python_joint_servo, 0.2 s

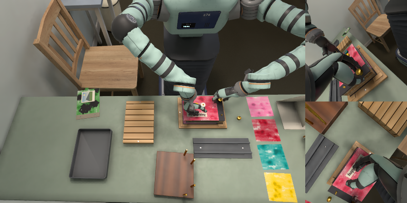R joints 127 44 -117 97 137 -46 172, 550 0 92, 18 80 -57, -13 -55 -82, 36, tips 13 15 105, 20 63 105, 5 64 105. L joints 100 68 -89 111 128 -49 -23, 482 101 73, -1 1 -100, -5 100 1, 20, tips 13 -22 104, 20 -55 105, 5 -55 105. Torso joints 149. Base. Camera 892 -163 883, -45 -6 -89, -2 100 -5
right.servo_j([2.217, 0.774, -2.050, 1.691, 2.384, -0.803, 3.006])
right.gripper.move(0.036)
right.move_thumb(0.013, 0.015, 0.105)
right.move_index(0.020, 0.063, 0.105)
right.move_middle(0.005, 0.064, 0.105)
left.servo_j([1.737, 1.181, -1.552, 1.929, 2.235, -0.859, -0.401])
left.gripper.move(0.020)
left.move_thumb(0.013, -0.022, 0.104)
left.move_index(0.020, -0.055, 0.105)
left.move_middle(0.005, -0.055, 0.105)
torso.move(0.149)
base.move(0.000, 0.000, 0.000)

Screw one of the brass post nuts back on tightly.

right.servo_j([2.202, 0.770, -2.052, 1.688, 2.373, -0.787, 3.000])
right.gripper.move(0.043)
right.move_index(0.020, 0.064, 0.105)
right.move_middle(0.005, 0.077, 0.106)
left.servo_j([1.916, 1.218, -1.790, 2.087, 1.722, -0.595, 0.281])
left.gripper.move(0.027)
left.move_thumb(0.012, -0.020, 0.104)
left.move_index(0.020, -0.058, 0.105)
left.move_middle(0.005, -0.059, 0.105)
torso.move(0.151)
